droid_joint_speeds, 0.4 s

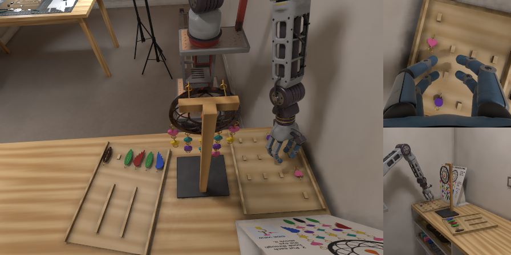R joints -22 51 102 -5 1 101, 847 246 884, 41 16 -90, 28 -96 -4, 35, tips 18 -25 147, 18 25 146, -18 25 146, -18 -25 146. Torso joints 513. Base. Camera 1146 -105 1551, -56 1 -83, 6 100 -2

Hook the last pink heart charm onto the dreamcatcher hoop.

[-0.07, 0.16, -0.56, 0.18, 0.92, 0.13, 0.72, 0.000, 0.000, 0.000, 0.000, 0.000, 0.000, 0.000, 0.000, 0.000, 0.000, 0.000, 0.000, 0.000, 0.000, 0.000, 0.000]
